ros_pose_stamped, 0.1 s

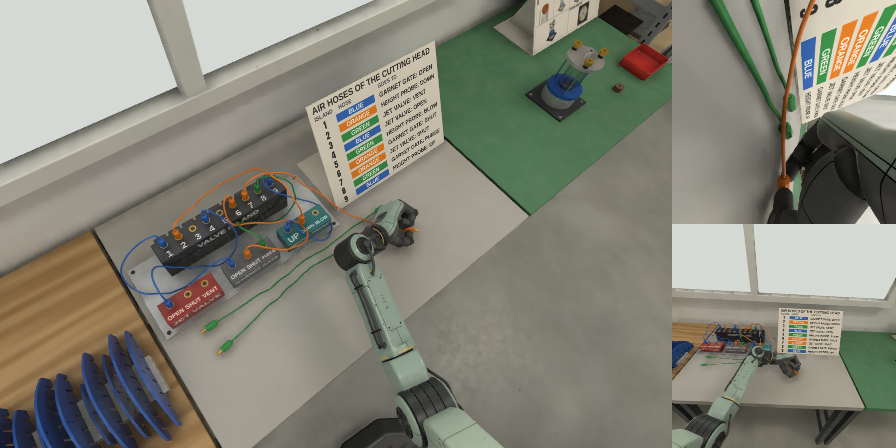R 657 -305 11, -39 -72 -58, 85 -53 8, 0, tips 22 41 128, 24 69 130, 8 52 80, -13 49 71. Base. Camera 384 187 948, 36 -30 -88, -52 -85 7
pose: {position: {x: 0.6568, y: -0.3051, z: 0.0106}, orientation: {x: 0.784, y: 0.415, z: -0.384, w: 0.255}}
gripper: {position: 0.0005}
thumb: {thumb_x: 0.0219, thumb_y: 0.0410, thumb_z: 0.1283}
index: {index_x: 0.0243, index_y: 0.0691, index_z: 0.1304}
middle: {middle_x: 0.0084, middle_y: 0.0520, middle_z: 0.0795}
ring: {ring_x: -0.0135, ring_y: 0.0494, ring_z: 0.0711}
base: {forward: 0.0000, left: 0.0000, turn_left: 0.000}

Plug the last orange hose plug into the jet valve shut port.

pose: {position: {x: 0.6568, y: -0.3051, z: 0.0265}, orientation: {x: 0.784, y: 0.415, z: -0.384, w: 0.255}}
gripper: {position: 0.0000}
thumb: {thumb_x: 0.0229, thumb_y: 0.0450, thumb_z: 0.1273}
index: {index_x: 0.0254, index_y: 0.0661, index_z: 0.1294}
middle: {middle_x: 0.0084, middle_y: 0.0530, middle_z: 0.0765}
ring: {ring_x: -0.0135, ring_y: 0.0503, ring_z: 0.0688}
